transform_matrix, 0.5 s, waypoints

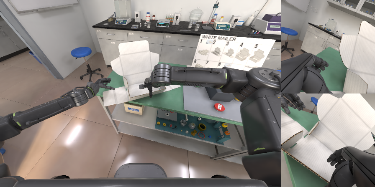R 501 -45 880, -1 -1 -100, 97 24 -1, 66, tips 12 0 105, 17 78 105, 3 79 106, -11 79 102, -23 79 90. L 575 188 866, 40 -83 -40, -90 -43 -2, 80, tips 12 7 104, 18 -86 105, 3 -85 106, -10 -85 102, -23 -83 89. Base. Head 0 48. Camera 132 1 1270, 67 0 -75, 0 -100 0
right matrix: -0.241 0.971 -0.010 0.501 0.971 0.241 -0.007 -0.045 -0.004 -0.011 -1.000 0.880; gripper: 0.066; thumb: 0.012 0.000 0.105; index: 0.017 0.078 0.105; middle: 0.003 0.079 0.106; ring: -0.011 0.079 0.102; little: -0.023 0.079 0.090
left matrix: 0.158 -0.904 0.396 0.575 -0.370 -0.426 -0.825 0.188 0.915 -0.017 -0.402 0.866; gripper: 0.080; thumb: 0.012 0.007 0.104; index: 0.018 -0.086 0.105; middle: 0.003 -0.085 0.106; ring: -0.010 -0.085 0.102; little: -0.023 -0.083 0.089
base: 0.000 0.000 0.000
head: -0.001 0.839

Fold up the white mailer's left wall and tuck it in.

right matrix: -0.238 0.971 -0.009 0.501 0.971 0.238 -0.005 -0.045 -0.003 -0.010 -1.000 0.879; thumb: 0.012 0.001 0.104; index: 0.017 0.079 0.105; little: -0.024 0.080 0.089
left matrix: 0.324 -0.895 0.307 0.544 -0.644 -0.446 -0.621 0.187 0.693 0.004 -0.721 0.875; gripper: 0.068; thumb: 0.013 0.000 0.105; index: 0.018 -0.084 0.106; middle: 0.003 -0.083 0.106; ring: -0.010 -0.084 0.102; little: -0.024 -0.082 0.088
head: -0.003 0.839
